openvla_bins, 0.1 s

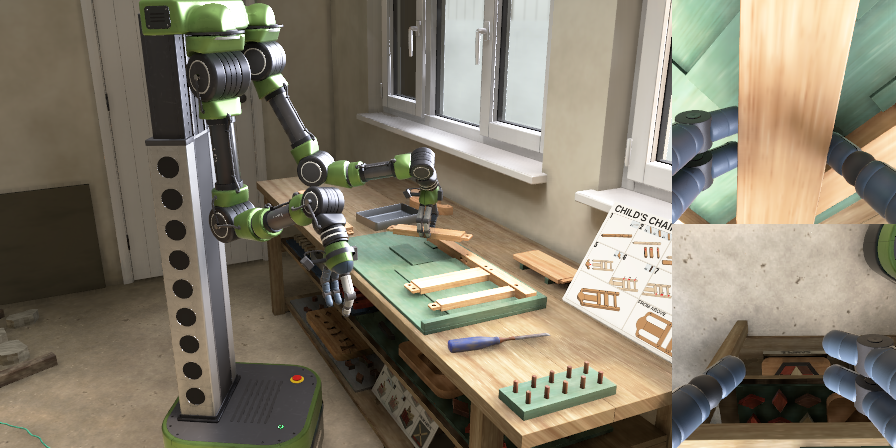R 9 183 1452, 4 94 33, -43 -28 86, 46, tips 0 -32 145, 12 31 147, -12 31 147. L 295 21 2031, 0 97 24, 48 -21 85, 42, tips 0 29 144, 12 -30 146, -12 -30 146. Base. Camera 774, -3 -95 -32

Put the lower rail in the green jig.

128 128 128 128 128 128 92 128 128 128 128 128 128 128 128 128 129 129 126 128 131 129 55 128 128 128 128 128 128 128 128 128 128 123 131
